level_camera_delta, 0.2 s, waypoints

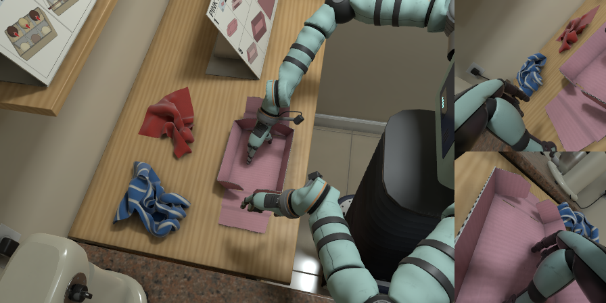R 1 1028 590, -1 100 0, -70 -1 -72, 58, tips 13 -9 103, 13 85 105, 5 37 62. L -2 927 363, -18 98 5, 96 19 -21, 49, tips 13 2 103, 13 -84 105, 5 -37 62. Base. Camera 1038, -8 86 50, 100 9 0

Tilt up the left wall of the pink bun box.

R502508501501500499485t501504501i502488503m500500500 L503505496499493500509t500508501i500495499m500500500 B500500500
